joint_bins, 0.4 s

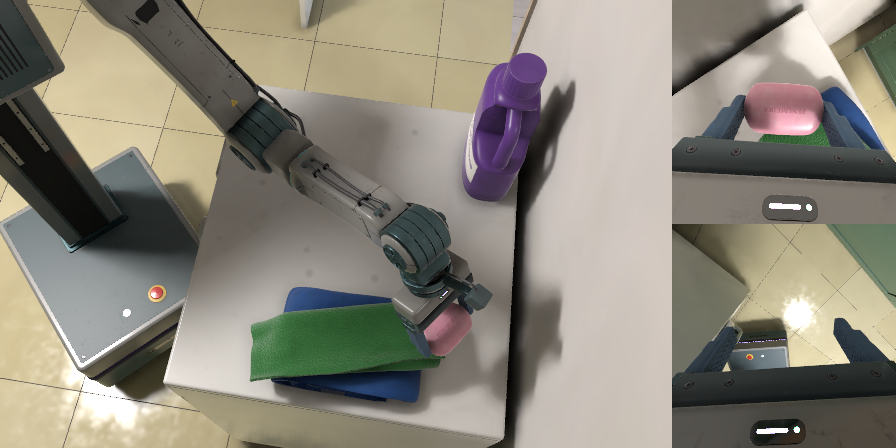R joints 47 0 67 0 -114 0, 724 -240 919, 0 0 -100, 0 -100 0, 110. L joints 46 15 71 10 -93 2, 788 395 965, 42 6 -91, 14 -99 0, 83. Torso joints 765. Camera 902 110 1922, -33 24 -91, 59 81 0

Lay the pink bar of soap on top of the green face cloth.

128 128 128 128 128 128 255 116 126 155 151 112 87 169 128
